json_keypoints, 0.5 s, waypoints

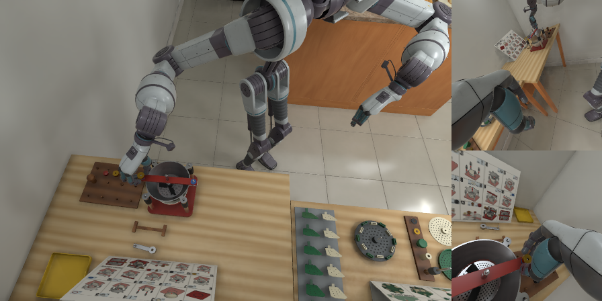R 45 -810 185, -1 0 -100, 4 -100 0, 21, tips 20 37 153, 33 79 154, 8 77 153. L 415 23 225, -2 -2 -100, 2 100 -2, 23, tips 21 -28 153, 22 -88 154, 9 -54 93. Base. Camera 552 -855 1113, -36 34 -87, 64 77 3
{"right": {"points": [46.2, -811.0, 305.1, 44.0, -790.0, 185.2, 45.6, -830.8, 185.0], "thumb": [20.5, 36.9, 153.0], "index": [33.4, 79.0, 153.7], "middle": [8.3, 77.3, 153.4]}, "left": {"points": [417.5, 25.6, 345.3, 415.0, 44.9, 225.0, 414.1, 1.8, 225.8], "thumb": [21.5, -27.9, 153.0], "index": [22.1, -88.5, 154.2], "middle": [8.6, -54.3, 92.9]}, "base": [0.0, 0.0, 0.000]}

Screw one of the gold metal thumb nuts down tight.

{"right": {"points": [41.2, -811.3, 306.0, 24.1, -800.0, 186.0, 58.5, -822.9, 186.0], "thumb": [20.8, 36.9, 152.1], "index": [33.5, 79.4, 153.7], "middle": [8.4, 78.0, 153.2]}, "left": {"points": [417.0, 25.5, 345.4, 414.5, 45.0, 225.1, 413.7, 1.8, 225.9], "thumb": [21.3, -27.6, 153.1], "index": [21.8, -88.5, 154.2], "middle": [8.5, -54.2, 92.6]}}
